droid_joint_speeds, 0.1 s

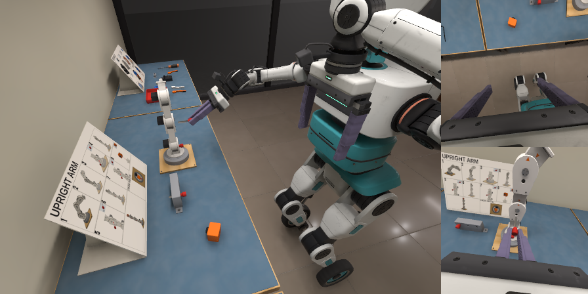R joints 53 57 -48 122 33 -77 56, 591 -275 190, 82 -3 -58, -4 -100 0, 16. L joints 131 43 -90 108 -52 106 -109, 342 171 341, 0 0 -100, 0 -100 0, 128. Torso joints 305. Base. Camera 690 511 654, -21 -76 -62, -96 29 -3

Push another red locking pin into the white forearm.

[0.00, 0.00, 0.00, 0.00, 0.00, 0.00, 0.00, 1.00, 0.00, 0.00, 0.00, 0.00, 0.00, 0.00, 0.00, 0.00, 0.000, 0.000, 0.000, 0.00]
